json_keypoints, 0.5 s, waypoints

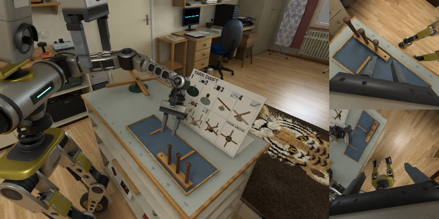R 386 -115 530, 0 0 -100, 0 -100 0, 110. L 542 61 150, -21 -46 -86, -92 40 1, 40. Base. Camera 574 -520 661, -7 82 -57, 100 8 0
{"right": {"points": [386.2, -115.2, 650.3, 386.3, -50.3, 530.3, 386.3, -180.3, 530.4]}, "left": {"points": [567.2, 115.9, 253.7, 514.6, 72.6, 150.4, 569.5, 48.5, 150.0]}, "base": [0.0, 0.0, 0.000]}

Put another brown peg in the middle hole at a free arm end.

{"right": {"points": [386.2, -115.7, 650.3, 386.2, -50.7, 530.3, 386.2, -180.7, 530.3]}, "left": {"points": [572.0, 74.2, 234.3, 526.2, 25.8, 130.2, 583.6, 8.5, 130.2]}, "base": [0.4, 0.0, 0.000]}
